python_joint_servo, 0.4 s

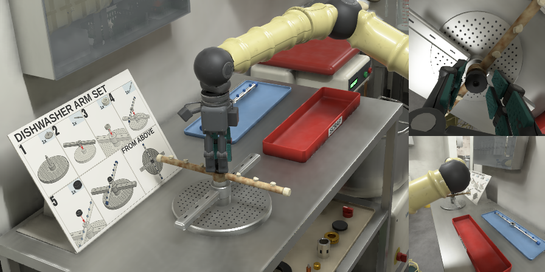R joints 113 11 87 93 -67 -90 -120, 651 189 134, 0 0 -100, 37 -93 0, 43. Torso joints 455. Camera -94 1357 906, 49 -74 -46, -85 -53 -6
arm.servo_j([1.966, 0.185, 1.516, 1.620, -1.178, -1.570, -2.091])
arm.gripper.move(0.043)
torso.move(0.455)

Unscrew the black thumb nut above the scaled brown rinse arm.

arm.servo_j([2.024, 0.177, 1.446, 1.620, -1.126, -1.518, -1.592])
